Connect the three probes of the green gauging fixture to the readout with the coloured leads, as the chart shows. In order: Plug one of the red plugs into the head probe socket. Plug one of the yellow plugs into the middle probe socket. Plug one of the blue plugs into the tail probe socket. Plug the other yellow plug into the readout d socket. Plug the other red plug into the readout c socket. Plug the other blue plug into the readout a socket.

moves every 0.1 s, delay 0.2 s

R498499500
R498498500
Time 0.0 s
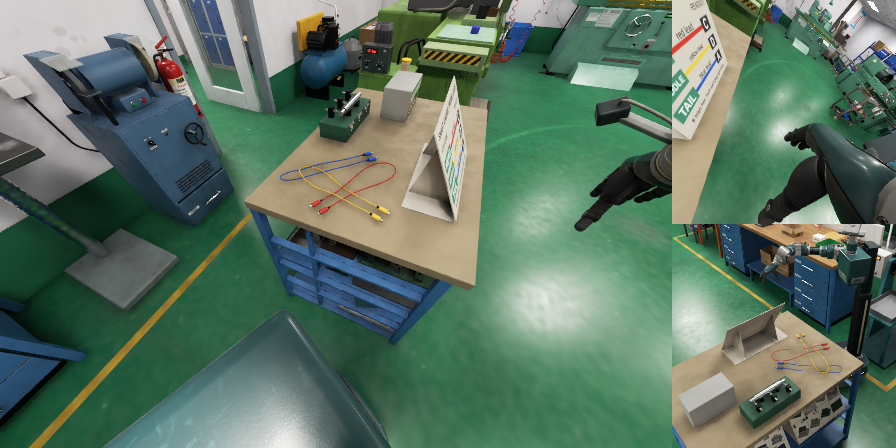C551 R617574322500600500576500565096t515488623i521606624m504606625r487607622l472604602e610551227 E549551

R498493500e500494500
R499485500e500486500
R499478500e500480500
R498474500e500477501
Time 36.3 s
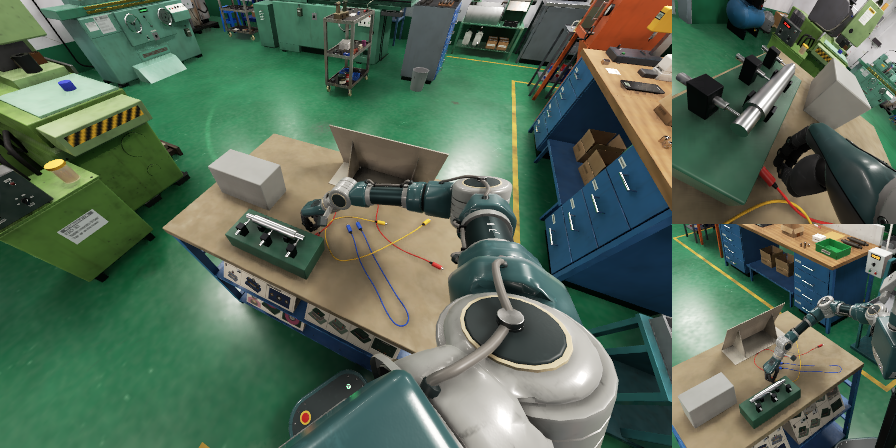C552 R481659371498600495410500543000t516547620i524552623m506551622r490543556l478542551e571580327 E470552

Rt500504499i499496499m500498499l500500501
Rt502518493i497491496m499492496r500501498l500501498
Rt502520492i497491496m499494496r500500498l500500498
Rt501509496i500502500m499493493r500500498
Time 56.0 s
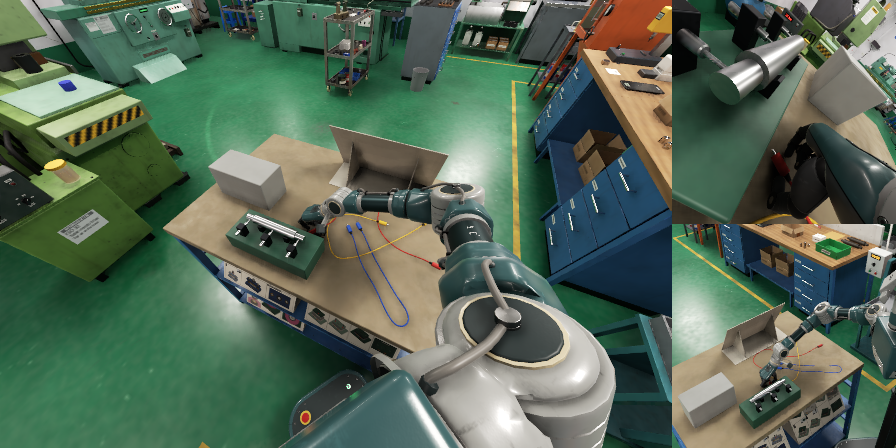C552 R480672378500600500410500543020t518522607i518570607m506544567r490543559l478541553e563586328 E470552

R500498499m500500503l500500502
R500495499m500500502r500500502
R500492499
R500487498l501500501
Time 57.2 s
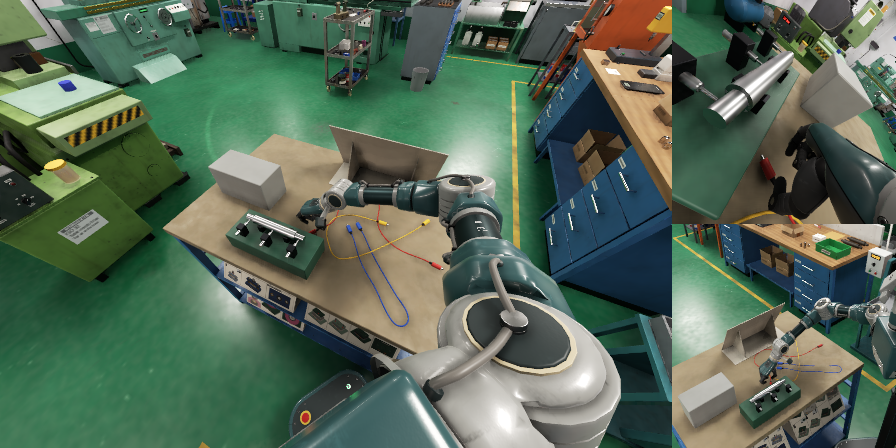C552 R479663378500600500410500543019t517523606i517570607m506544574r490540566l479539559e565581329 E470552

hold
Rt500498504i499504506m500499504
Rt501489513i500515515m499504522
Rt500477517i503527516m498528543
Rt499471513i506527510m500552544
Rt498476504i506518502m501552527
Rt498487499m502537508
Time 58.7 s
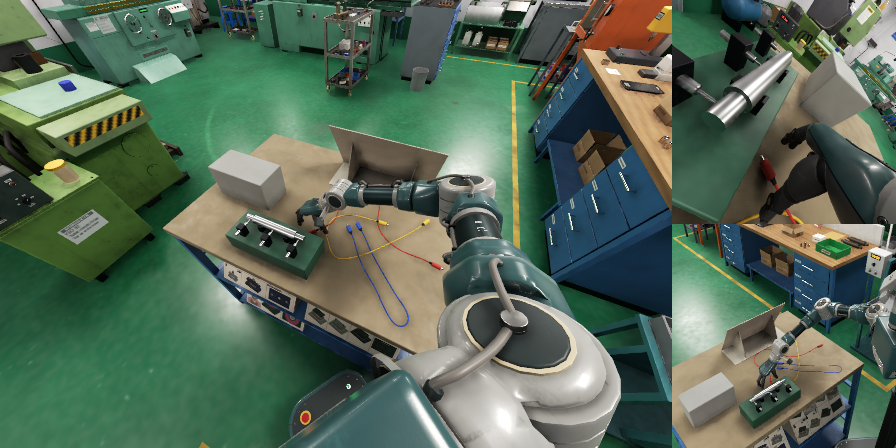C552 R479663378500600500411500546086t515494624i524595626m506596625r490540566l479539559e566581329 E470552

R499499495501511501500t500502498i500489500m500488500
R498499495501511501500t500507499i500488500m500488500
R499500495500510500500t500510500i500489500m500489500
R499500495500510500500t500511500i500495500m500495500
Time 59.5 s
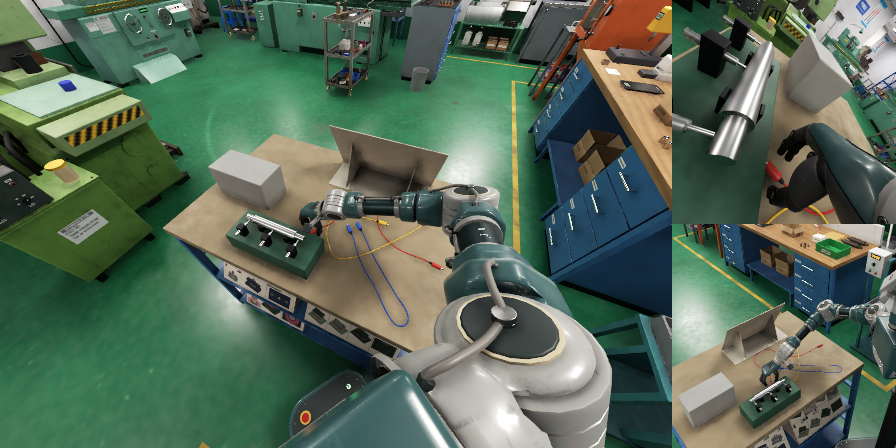C552 R479664375498600502427497569041t515516625i524573626m506572626r490540566l479539559e568586326 E470552

R499499498500501500500t500501500i500499500
Rt500508499i500497500m500497499r500500499l500500499
Rt500502500i500501500m500501500r500499500l500499500
Rt500501500r500500501
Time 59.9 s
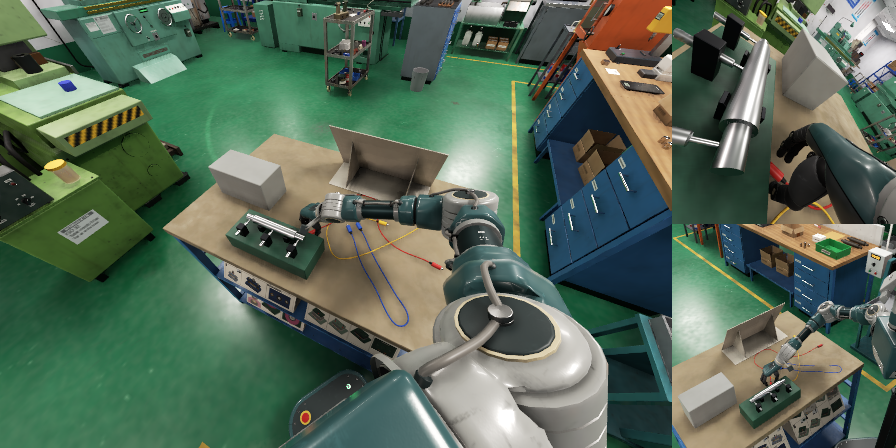C552 R479664375498600503431496573034t515520624i524570625m506570625r490540566l479539559e568587325 E470552

Ri500502500r500500501l500500501
hold
hold
hold
R500499498
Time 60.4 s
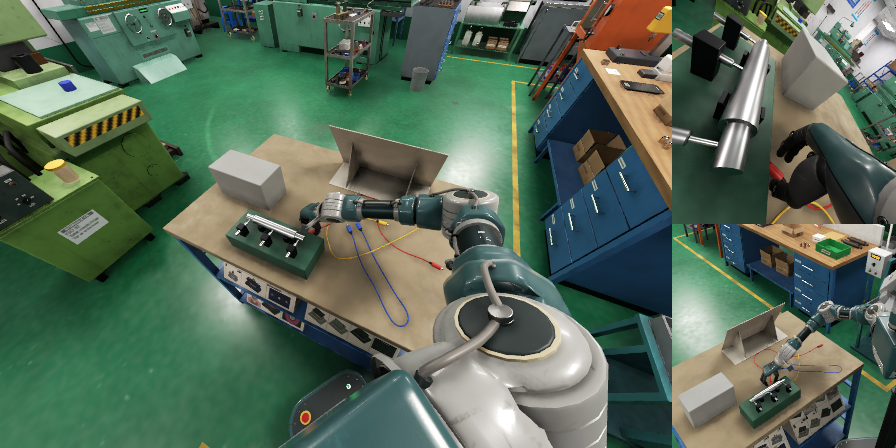C552 R479664375498600503431496572032t515524624i524570625m506570625r490540566l479539560e568587325 E470552

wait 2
R500500498
hold
R500501498
R500503499
R500505499
R500506498
R500505498
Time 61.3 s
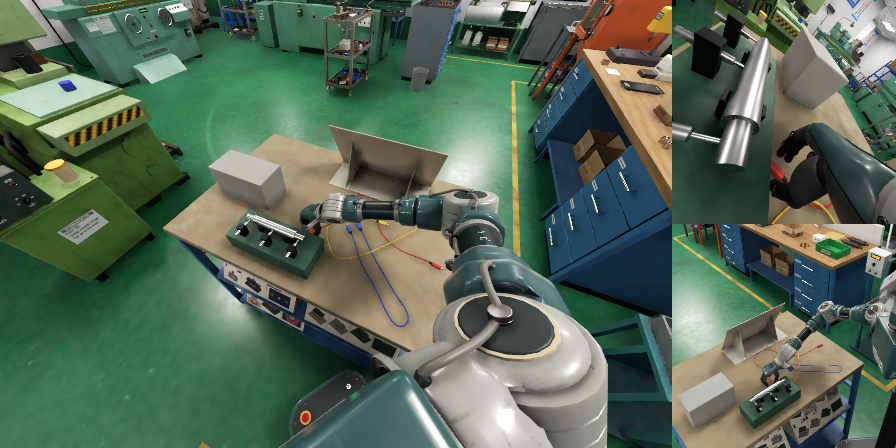C552 R479665375498600503431496572032t515524624i524570625m506570625r490540566l479539560e568587325 E470552

R500505498
R499505499
R499505499
R500499498
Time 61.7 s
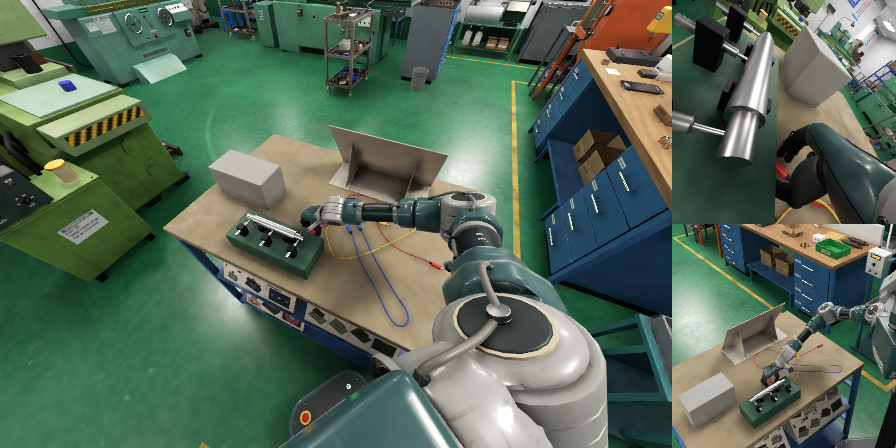C552 R479667375498600503431497572032t515523624i524570625m506570625r490540566l479539560e568589325 E470552

hold
R500499499
hold
hold
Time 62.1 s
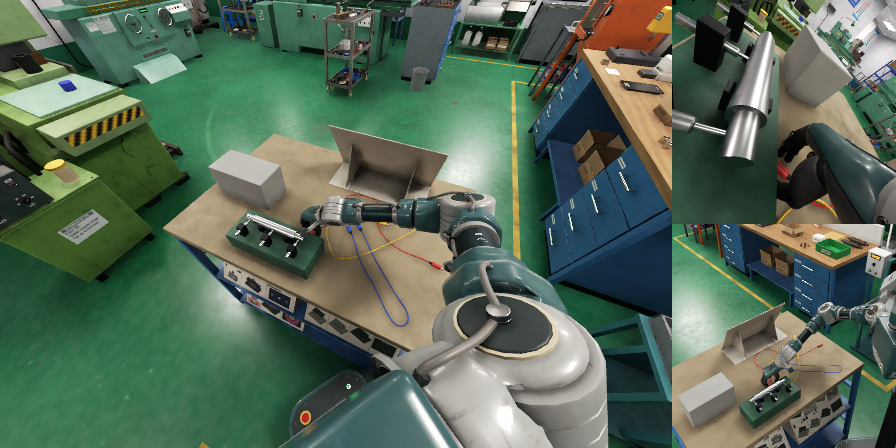C552 R479667375498600502431497572032t515523624i524570625m506570625r490540566l479539560e568589325 E470552

hold
R500500499
hold
R500501499
R500502499
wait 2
Rt500505500i500495500m500495500
hold
Ri500495500m500495500
Rt500505500i500495500m500495500
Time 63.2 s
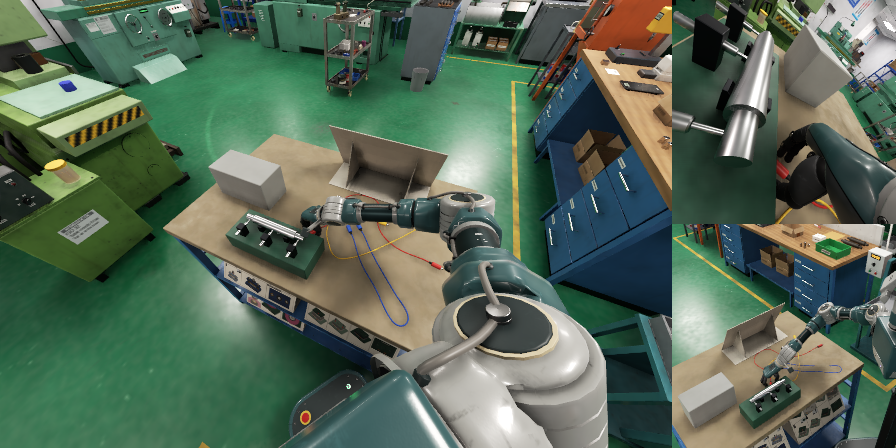C552 R479667375498600502431497573031t515523624i524569625m506570625r490540566l479539560e567589325 E470552

Rt500505500i500495500m500495500
Rt500505500i500495500m500495500
Rt500506500i500495500m500495500
R499502499t500507500i500495500m500495500
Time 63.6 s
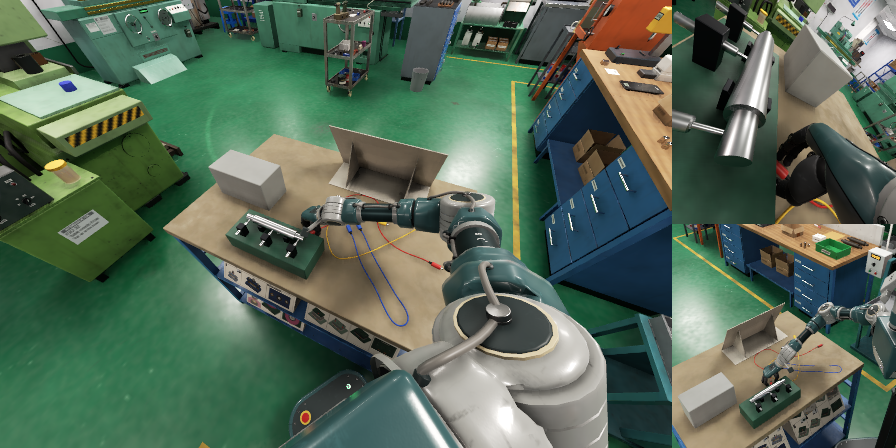C552 R479667375498600502431497573021t515526625i524562625m506563625r490540566l479539560e567589325 E470552

R499501499t500507499i500495500m500495500
Rt500503499i500499500m500495500
Rm500495500
Rt500507499i499496499m500499499r500500499
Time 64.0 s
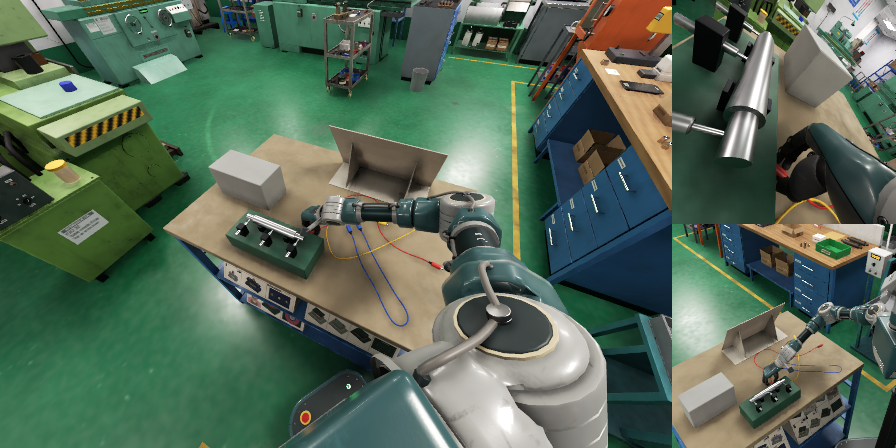C552 R479667375498600502431497573013t515529625i524558626m506557626r490540566l479539560e567589325 E470552

Rt501512497i499494498m500498498r500500498l500500498
Rt501516496i499493498m500497497r500500497l501500497
Rt501514496m500495497r500500497
R500501499r500500497l501501497
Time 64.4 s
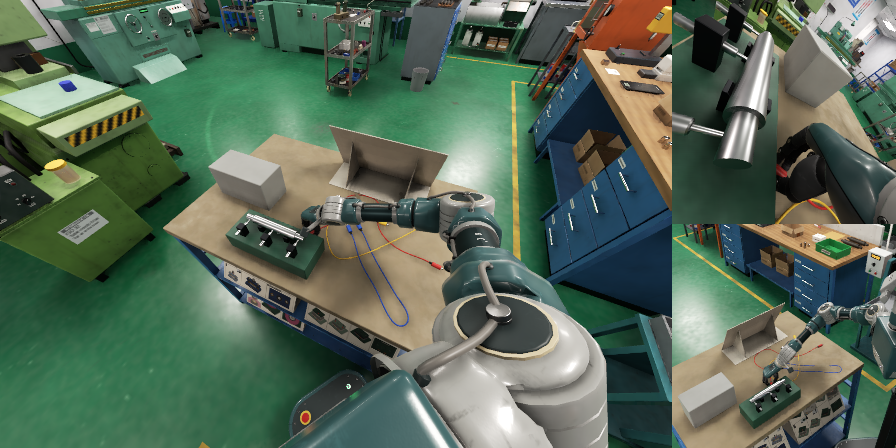C552 R479667375498600502431497573012t515530625i524557626m506556626r490540566l479539559e567589325 E470552

Rr500500497
Rr500500497l500500498
Rr500500497l500500498
R500500499t502516496i498492497m499493497l500500498
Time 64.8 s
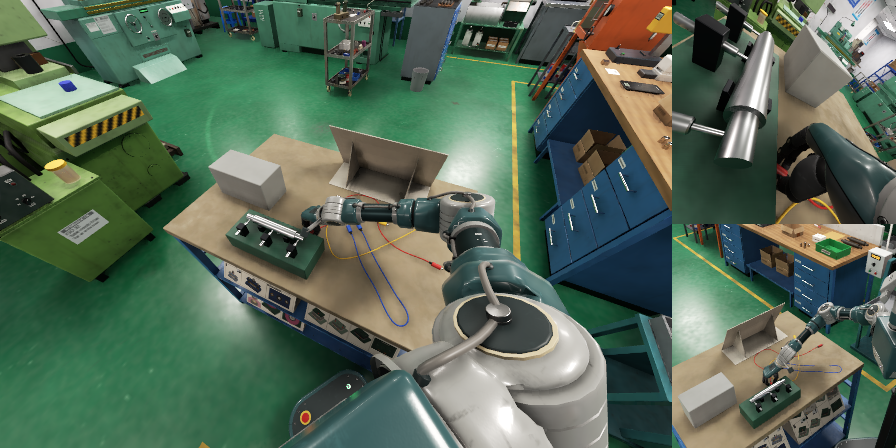C552 R479667375498600502431497573011t515531625i524557626m507556625r490540560l479540554e567589325 E470552

R501498499500499500500t502517495i498491497r500501497l500501498
R502495500499497500500l500501498
R502490501497495500500m499492496r500501498
R503488501495493501500
R503490501494491503500r500501499l500501499
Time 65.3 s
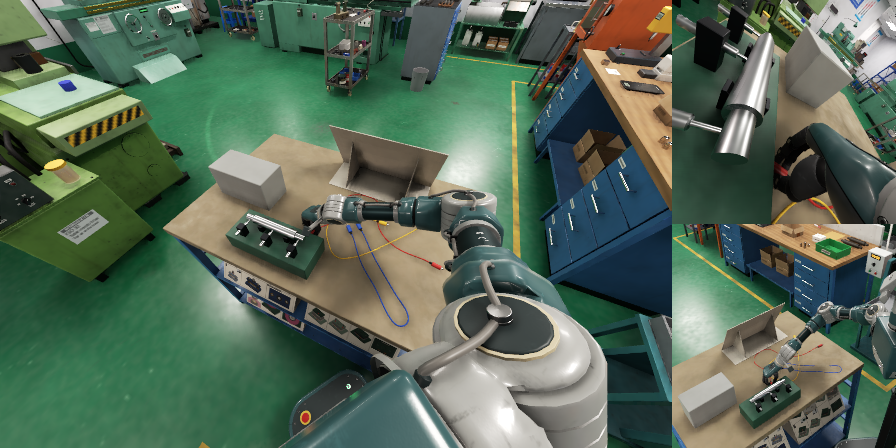C552 R480666375498600501429498571010t515531625i524557626m506556625r490541558l479541552e568588325 E470552

R504493501493490505500
R504495501492490506500
R503496501492491506500t503517495r499501499
R502498500492491505500
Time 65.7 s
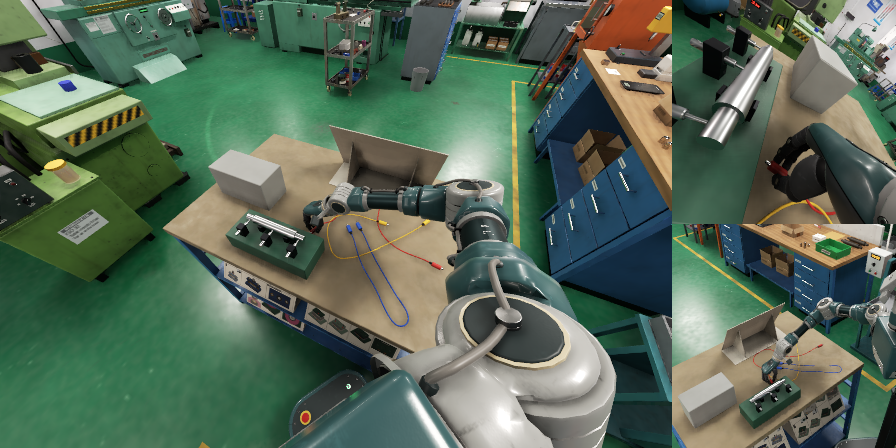C552 R481663376493599492421500561010t514531625i524557626m506556625r490542557l478542551e569582327 E470552

R502498500491491505500
R503499499491490505500
R503498499492491505500
R502498498493493504500
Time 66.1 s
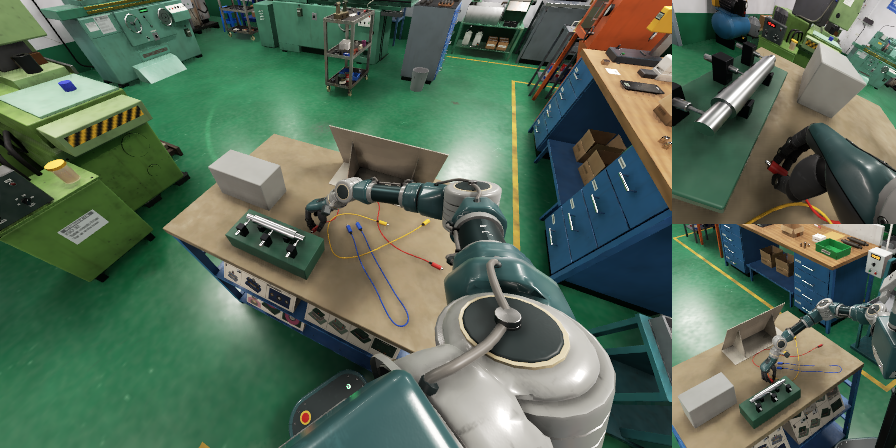C552 R482662376488597478414501551010t515531625i524557626m506556625r490542556l478542551e568583327 E470552

R501499499496496502500
R500499499498498501500
hold
R500499498
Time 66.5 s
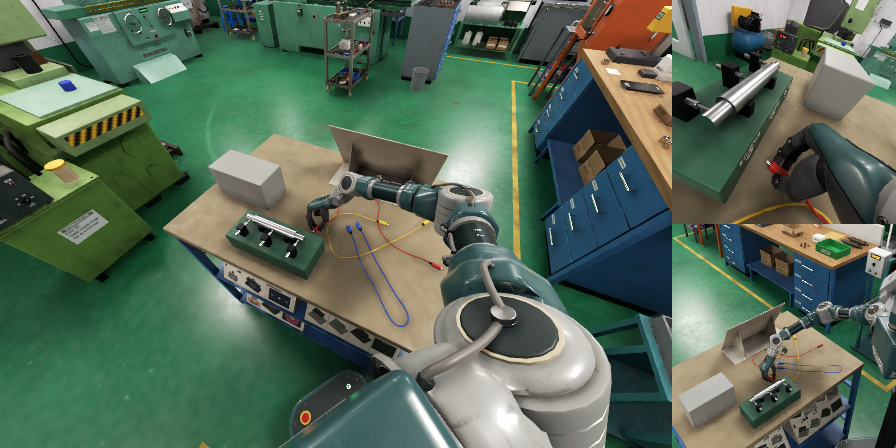C552 R483662376486594470410500543010t515531625i524557626m506555625r490542556l478542551e565586327 E470552

hold
hold
hold
R499499497503500499500
R498498496505500498500
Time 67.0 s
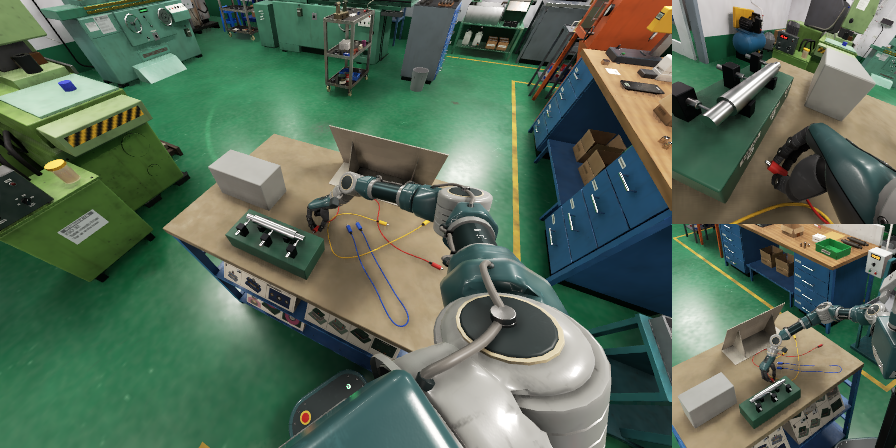C552 R483662376486594469410500543010t515531625i524557626m506555625r490542556l478542551e565587327 E470552

R497497494508499496500
R496497493511499495500
R495496492512499495500
R495495491512499495500e505486504
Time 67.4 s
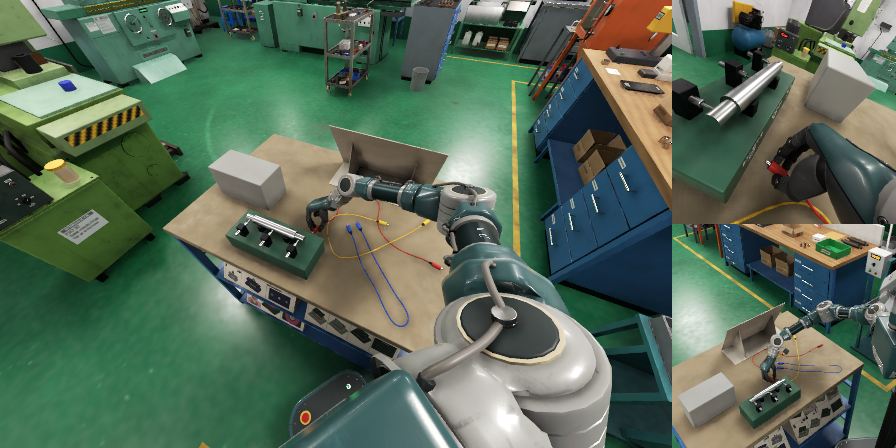C552 R482662375489596475410500543010t515531625i524557626m506555625r490542556l478542551e567585327 E470552

R495495492512499494500
R495496492512500495500
R496498492510500496500
R498498493507499497500
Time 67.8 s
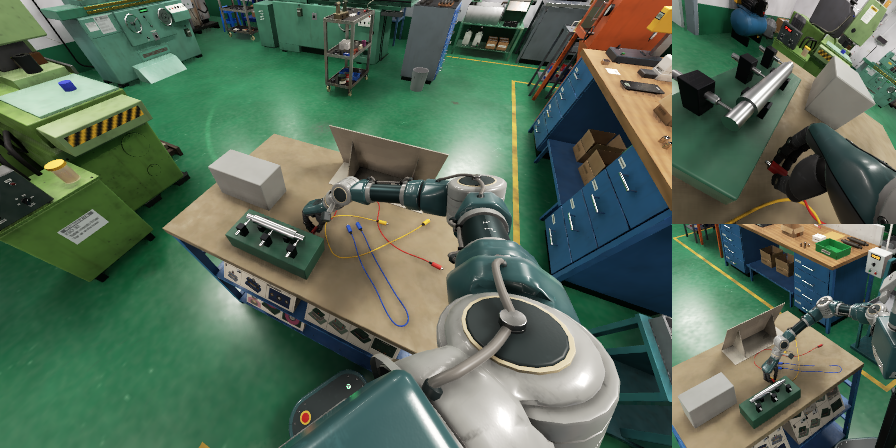C552 R481660373498600494409500541010t515531625i524557626m506555625r490542556l478542551e569579328 E470552

R499498496504499498500
R499498498
hold
hold
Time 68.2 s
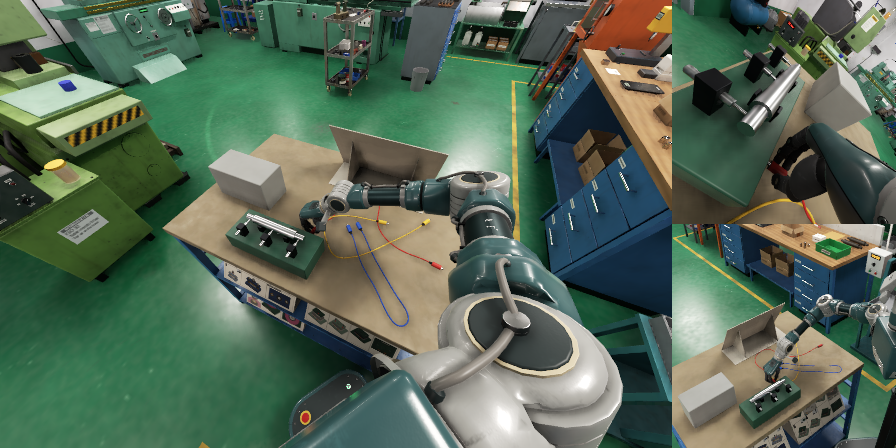C552 R480659371501600502409500541010t515531625i524557626m506555625r490542556l478542551e570578328 E470552

hold
hold
R499499498
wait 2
R499499498t502521493i497488495m500491496r500501500
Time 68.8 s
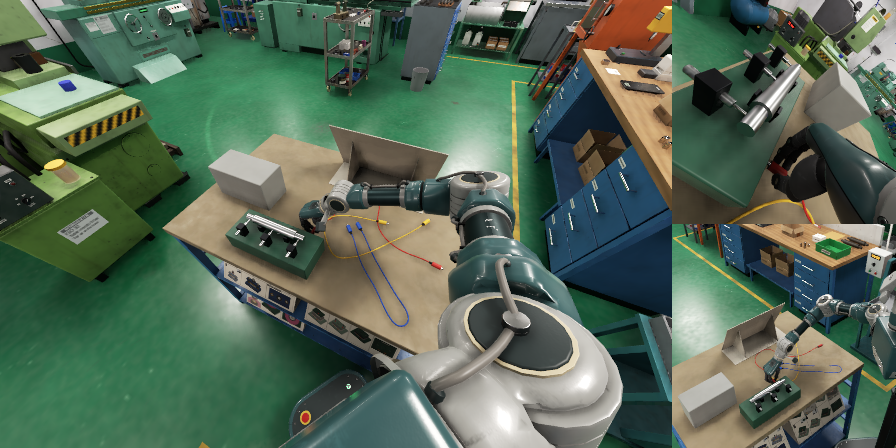C552 R480659371501600502409500541010t515531625i524557626m506555625r490542556l478542551e570578328 E470552

R499499497t502522493
R498499496
R498499496t503522492
R498499496
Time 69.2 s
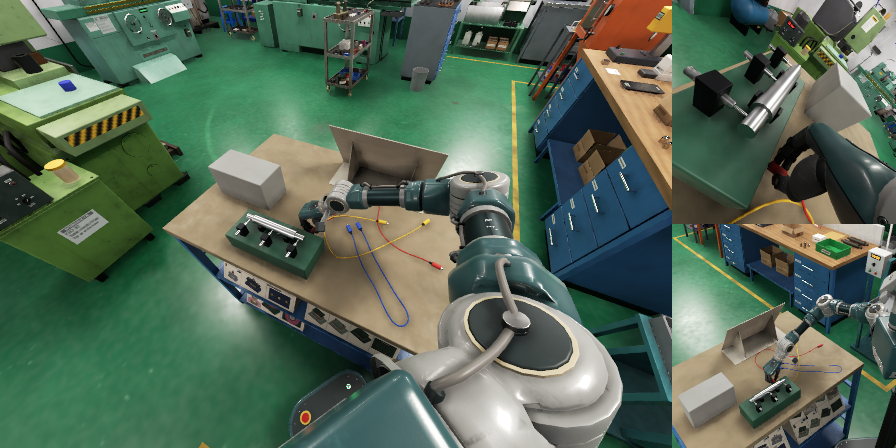C552 R480659371501600502409500541009t514531625i523556626m507555625r490543556l478542551e570578328 E470552

R499500496
R499500496
R499499496
R499499496
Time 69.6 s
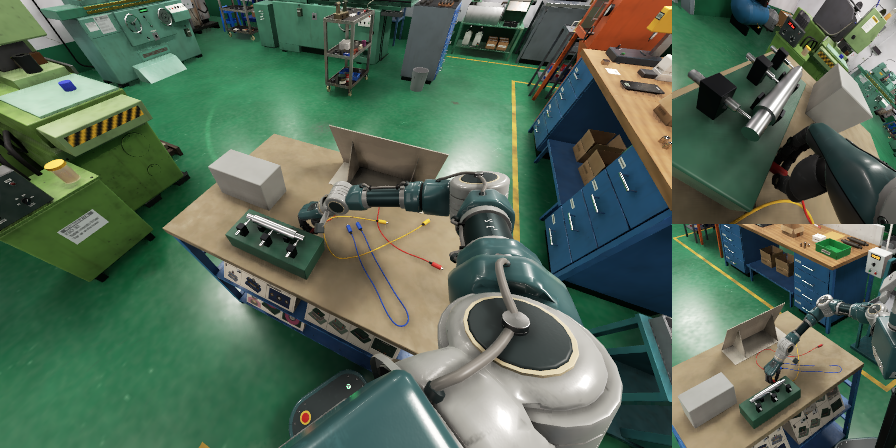C552 R479659370501600502409500541009t514532625i523556626m507555625r490543556l478542551e570578328 E470552

R498499495
R498499494
R499499498
hold
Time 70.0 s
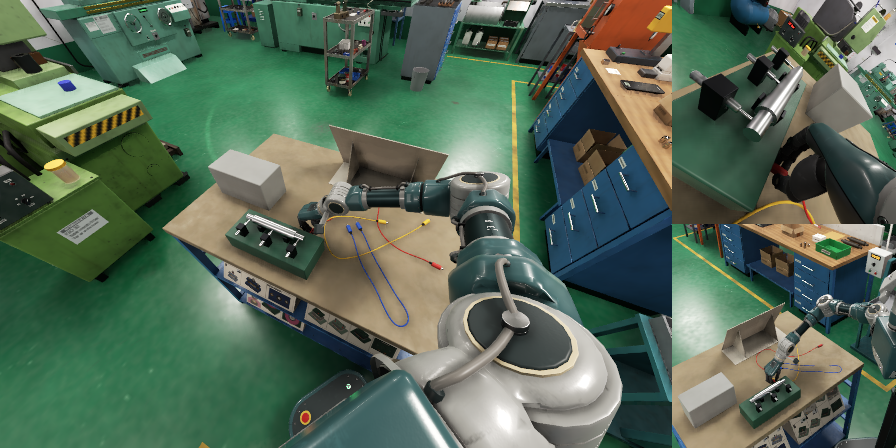C552 R479659369501600503409500541009t514532625i523556626m507555625r490543556l478542551e570579328 E470552

hold
hold
Rt504522493m499490495
hold
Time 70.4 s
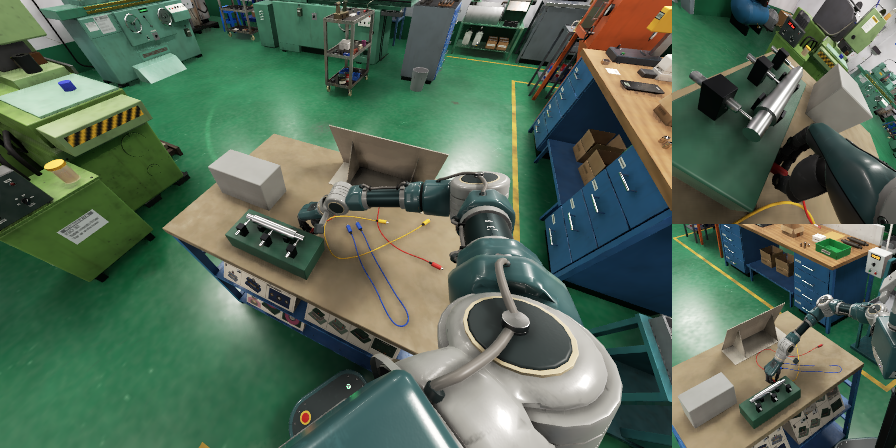C552 R479659370501600502409500541009t514532625i523556626m507555625r490543556l478542551e570579328 E470552

hold
R499499497t505526490i498487495m499488494
R499500496t505528490
R499500495t505528489m498488493
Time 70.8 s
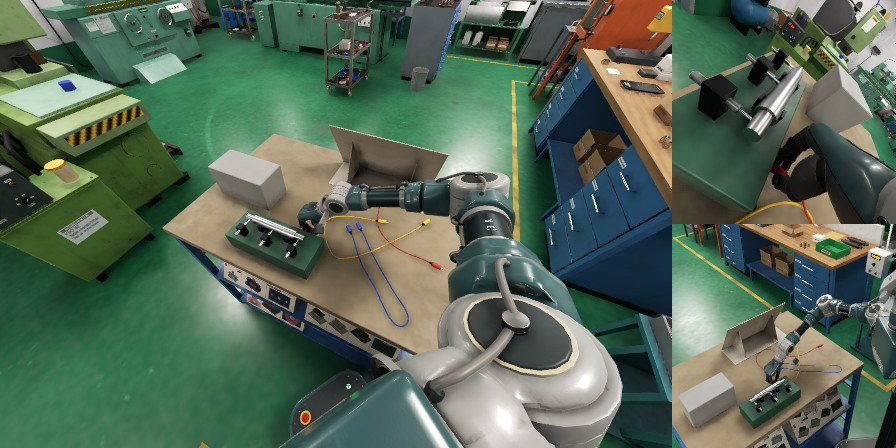C552 R479659370501600502409500541009t514531625i523556625m507555625r490543556l478542551e570579328 E470552

hold
R498499495m498487493
R499500496
R499501497
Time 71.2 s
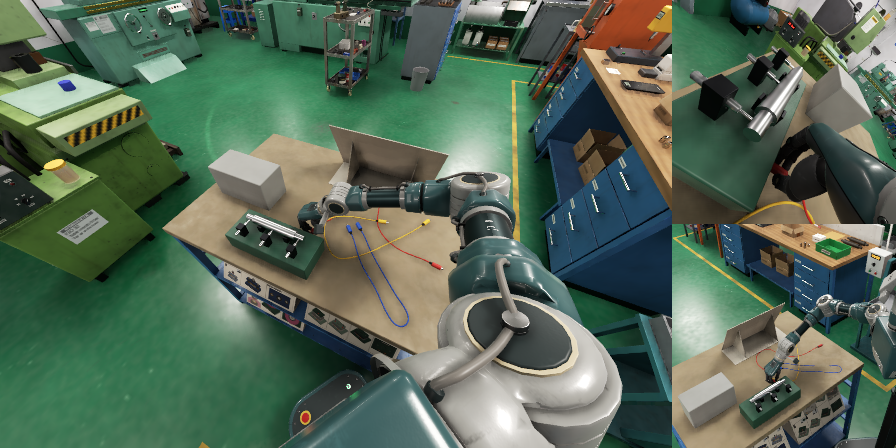C553 R479659369501600503409500541009t514532625i524556626m506555625r490543556l478542551e570579328 E470552

hold
R500500496
R500499497
hold
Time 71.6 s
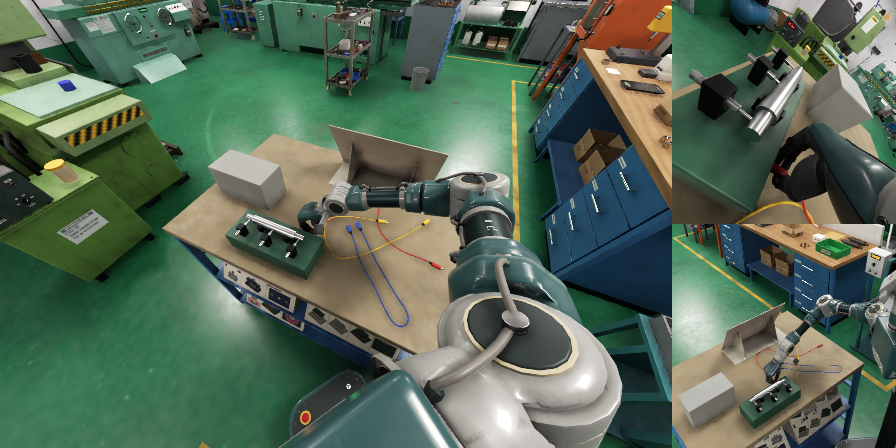C552 R479659370501600503409500541009t514532625i524556626m507555625r490543556l478542551e570579328 E470552

R499499498t506527489
R498499499
R497500498
R497499497
